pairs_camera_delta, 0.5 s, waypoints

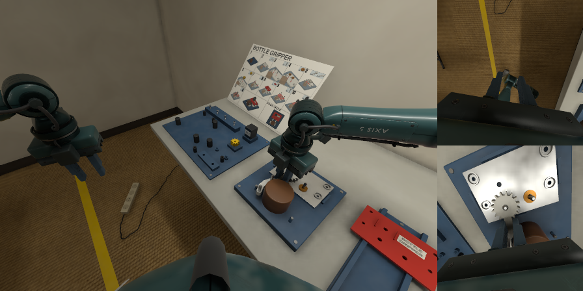R 185 95 501, 1 74 67, 52 57 -63, 13. L -322 70 433, 0 74 67, 92 -26 29, 32. Base. Head -2 42. Camera 1279, 0 -74 -67

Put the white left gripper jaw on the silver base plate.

R: position x=+0 y=+4 z=+4 rotation rx=+0.0 ry=-0.1 rz=+0.1 grip=-13 | base forward=+0 left=+0 turn_left=+0.0 | head pan=-0.4 tilt=+0.0
